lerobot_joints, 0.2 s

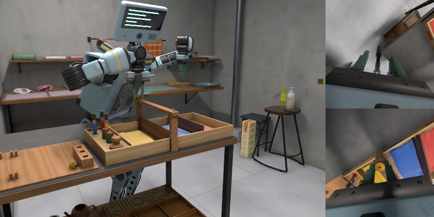R joints 107 75 -56 136 -76 107 -63, 339 -323 178, 0 0 -100, 82 58 0, 27. L joints 137 42 -79 117 -67 104 -101, 402 165 257, 0 0 -100, -2 -100 0, 60. Torso joints 383. Base. Camera 927 -1371 377, -39 90 -21, 92 40 -1
{"right_j1.pos": 106.6, "right_j2.pos": 75.3, "right_j3.pos": -55.9, "right_j4.pos": 136.4, "right_j5.pos": -75.8, "right_j6.pos": 107.4, "right_j7.pos": -62.8, "right_grip.pos": 25, "left_j1.pos": 136.6, "left_j2.pos": 41.6, "left_j3.pos": -78.9, "left_j4.pos": 117.1, "left_j5.pos": -66.9, "left_j6.pos": 103.6, "left_j7.pos": -101.3, "left_grip.pos": 55, "t1.pos": 382.6, "forward.pos": 0.0, "left.pos": 0.0, "turn_left.pos": 0.0}

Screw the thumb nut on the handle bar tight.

{"right_j1.pos": 106.4, "right_j2.pos": 75.7, "right_j3.pos": -57.1, "right_j4.pos": 136.4, "right_j5.pos": -76.3, "right_j6.pos": 106.3, "right_j7.pos": -43.3, "right_grip.pos": 21, "left_j1.pos": 135.9, "left_j2.pos": 41.8, "left_j3.pos": -79.3, "left_j4.pos": 117.4, "left_j5.pos": -67.5, "left_j6.pos": 103.1, "left_j7.pos": -101.4, "left_grip.pos": 55, "t1.pos": 387.1, "forward.pos": 0.0, "left.pos": 0.0, "turn_left.pos": 0.0}
